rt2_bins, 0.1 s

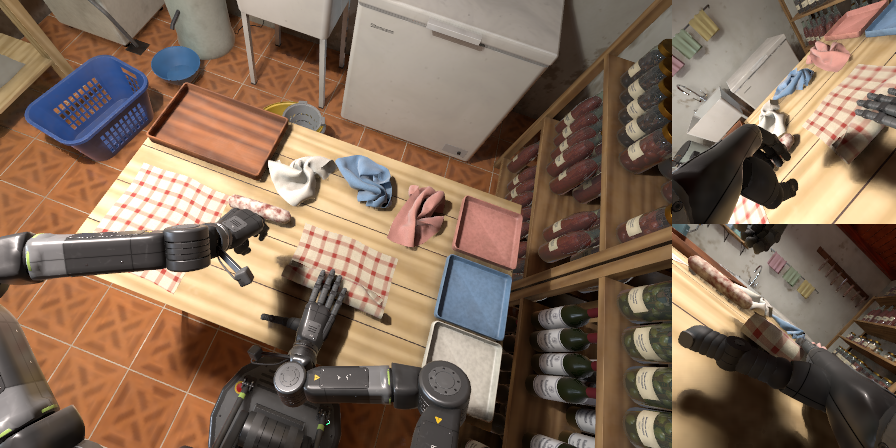R 399 10 -20, 48 0 -88, 88 0 48, 96, tips 123 6 35, 27 144 96, 4 154 101, -18 148 94, -40 126 81. L 461 196 133, 0 0 -100, -96 26 0, 26, tips 15 -26 124, 21 -67 125, 4 -67 125, -12 -68 122, -28 -69 109. Base. Camera 271 -4 858, 39 5 -92, 33 -94 9

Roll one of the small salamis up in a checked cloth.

0 134 128 128 128 128 128 1 128 128 128 128 128 128 128 127 129 128 128 128 128 128 128 128 128 128 128 128 128 185 128 128 128 128 128 128 128 128 128 128 128 128 128 128 128 128 128 128
